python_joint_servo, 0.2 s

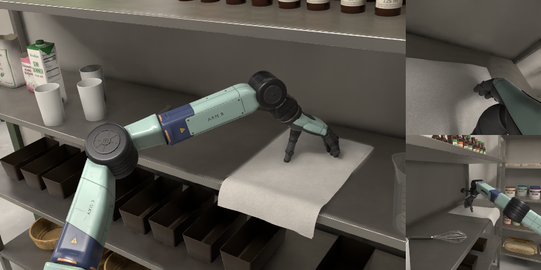R joints 117 -57 97 56 58 64 2, 651 339 14, 2 0 -100, 100 5 2, 96, tips 15 -13 123, 21 106 124, 4 107 125, -13 107 121, -28 103 103. Camera 245 -662 640, 12 88 -46, 98 -17 -8
arm.servo_j([2.042, -1.001, 1.686, 0.984, 1.005, 1.126, 0.040])
arm.gripper.move(0.096)
arm.move_thumb(0.015, -0.013, 0.123)
arm.move_index(0.021, 0.106, 0.124)
arm.move_middle(0.004, 0.107, 0.125)
arm.move_ring(-0.013, 0.107, 0.121)
arm.move_little(-0.028, 0.103, 0.103)

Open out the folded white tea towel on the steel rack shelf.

arm.servo_j([2.090, -1.030, 1.708, 0.907, 1.014, 1.145, 0.065])
arm.move_thumb(0.015, -0.012, 0.123)
arm.move_middle(0.004, 0.106, 0.125)
arm.move_ring(-0.013, 0.106, 0.122)
arm.move_little(-0.028, 0.104, 0.102)
